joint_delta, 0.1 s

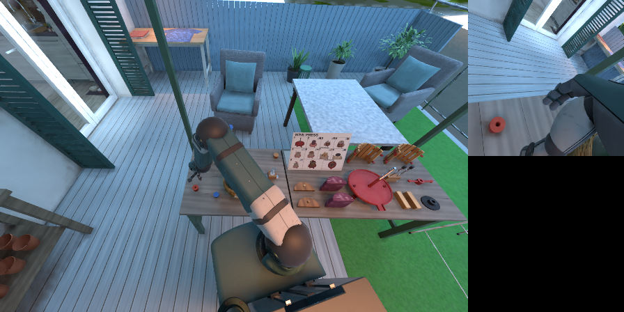R joints -23 62 100 -18 0, 582 242 937, -1 0 -100, 92 39 -1, 72, tips 15 3 125, 21 90 126, 4 91 125. Torso joints 859. Base. Head -15 52. Camera 12 154 1803, 59 -16 -79, -26 -97 0

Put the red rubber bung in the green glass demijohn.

R487574425494499501t500500500i500500500m500500500
